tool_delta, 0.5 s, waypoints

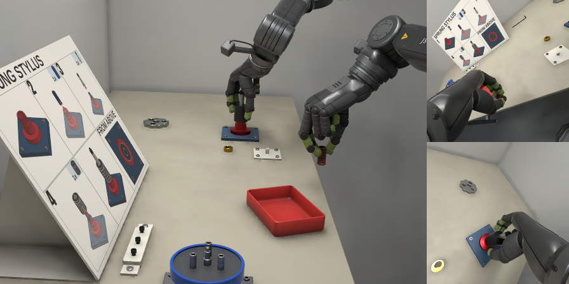R 77 364 1285, 0 100 0, -42 0 91, 49, tips 15 15 124, 24 79 125, 6 79 125, -10 41 66, -21 39 60. L 208 336 954, 0 100 0, 99 0 11, 8, tips 15 -35 124, 24 -57 125, 6 -59 125, -10 -43 56, -22 -42 51. Base. Camera 427, 1 33 94, 100 -3 0

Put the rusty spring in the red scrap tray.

R500500500500501418501t500499500i500500500m500500500r500500499l500500500 L500500500500500500492t500492497i499503499m500505498r500501500l500500500 B500501500
